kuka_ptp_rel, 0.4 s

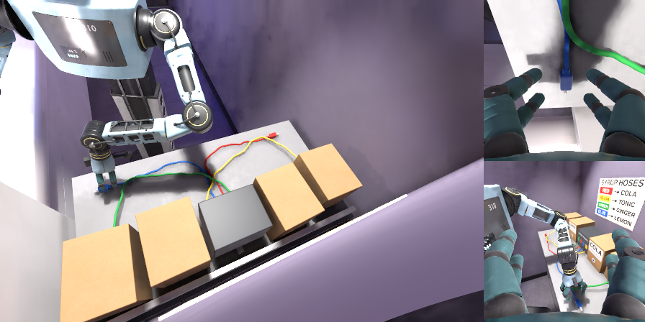R joints 16 35 18 123 -53 89 -127, 352 -166 1307, -4 100 -7, 100 4 -2, 112, tips 19 -66 131, 19 66 131, -19 66 131, -19 -66 131. L joints 58 27 -90 109 49 -75 -71, 387 1 913, 17 -17 -97, 91 41 9, 53, tips 18 34 131, 19 -35 131, -19 -35 131, -19 35 131. Torso joints 812. Base. Camera 758 386 1689, -51 13 -85, 4 99 13

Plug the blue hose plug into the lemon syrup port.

R: PTP_REL {A1 -0.08, A2 -0.01, A3 0.10, A4 0.22, A5 0.02, A6 -0.05, A7 0.10}
L: PTP_REL {A1 -1.32, A2 -4.39, A3 -0.57, A4 -9.15, A5 3.09, A6 0.83, A7 -4.05}
L: GRIP(37.7)
L: SET_thumb({thumb_x 0.0, thumb_y -6.7, thumb_z 0.0})
L: SET_index({index_x 0.0, index_y 6.0, index_z 0.1})
L: SET_middle({middle_x 0.0, middle_y 6.1, middle_z 0.1})
L: SET_ring({ring_x 0.0, ring_y -7.1, ring_z 0.1})
